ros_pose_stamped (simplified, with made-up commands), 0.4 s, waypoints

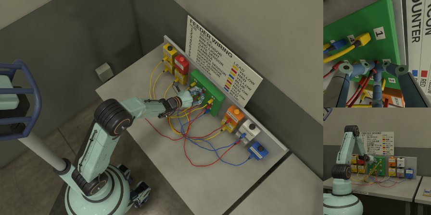R 637 -124 200, 88 -30 -36, 3 -74 67, 5, tips 0 -14 144, 4 2 141, -11 7 145. Base. Camera 96 -373 1343, 28 28 -92, 63 -78 -5
pose: {position: {x: 0.6367, y: -0.1245, z: 0.1998}, orientation: {x: 0.802, y: 0.196, z: 0.477, w: 0.301}}
gripper: {position: 0.0050}
thumb: {thumb_x: 0.0000, thumb_y: -0.0142, thumb_z: 0.1440}
index: {index_x: 0.0036, index_y: 0.0015, index_z: 0.1413}
middle: {middle_x: -0.0113, middle_y: 0.0072, middle_z: 0.1445}
base: {forward: 0.0000, left: 0.0000, turn_left: 0.000}

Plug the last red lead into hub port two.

pose: {position: {x: 0.6338, y: -0.1236, z: 0.1998}, orientation: {x: 0.802, y: 0.197, z: 0.477, w: 0.301}}
gripper: {position: 0.0000}
thumb: {thumb_x: -0.0010, thumb_y: 0.0037, thumb_z: 0.1332}
index: {index_x: -0.0013, index_y: -0.0026, index_z: 0.1376}
middle: {middle_x: 0.0107, middle_y: -0.0099, middle_z: 0.1265}
base: {forward: -0.0001, left: 0.0001, turn_left: 0.000}
